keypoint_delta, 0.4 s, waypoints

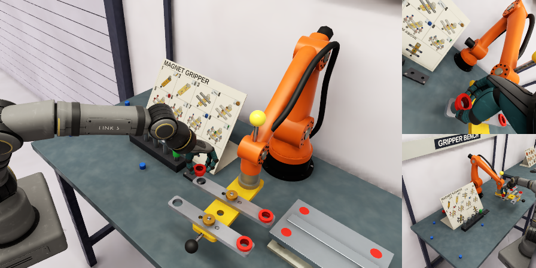R 5 585 632, -1 100 -1, 90 2 44, 29, tips 13 17 105, 18 59 105, 3 57 105. Base. Camera 782, 1 60 80, 100 -1 0

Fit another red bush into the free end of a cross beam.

R504521497516501506489500493t501509499i500493499m500497499 B500500500
